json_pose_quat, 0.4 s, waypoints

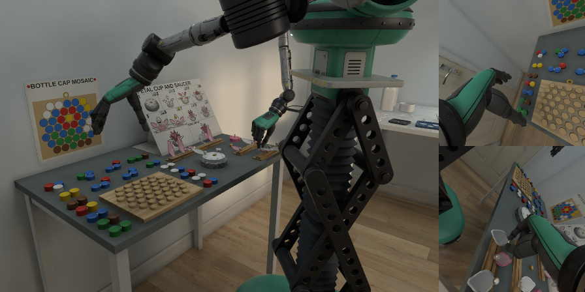R 85 -369 56, 18 -12 -98, 81 59 7, 1, tips 15 34 124, 16 57 125, 6 44 68, -10 41 60, -21 40 55. L 550 15 247, 0 0 -100, -100 0 0, 96, tips 15 12 123, 21 -106 124, 4 -106 125, -13 -107 122, -28 -104 102. Base. Camera 392 851 476, -11 -94 -32, -99 11 1
{"right": {"position": [0.085, -0.369, 0.056], "rotation": [0.107, 0.454, 0.884, -0.014], "gripper": 0.001, "thumb": [0.015, 0.034, 0.124], "index": [0.016, 0.057, 0.125], "middle": [0.006, 0.044, 0.068], "ring": [-0.010, 0.041, 0.060], "little": [-0.021, 0.040, 0.055]}, "left": {"position": [0.550, 0.015, 0.247], "rotation": [0.000, 0.707, -0.707, -0.001], "gripper": 0.096, "thumb": [0.015, 0.012, 0.123], "index": [0.021, -0.106, 0.124], "middle": [0.004, -0.106, 0.125], "ring": [-0.013, -0.107, 0.122], "little": [-0.028, -0.104, 0.102]}, "base": [0.000, 0.000, 0.000]}

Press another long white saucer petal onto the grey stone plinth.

{"right": {"position": [0.090, -0.335, 0.092], "rotation": [0.102, 0.456, 0.884, -0.012], "gripper": 0.000, "thumb": [0.015, 0.038, 0.123], "index": [0.016, 0.052, 0.124]}, "left": {"position": [0.550, 0.014, 0.246]}, "base": [0.000, 0.000, 0.001]}
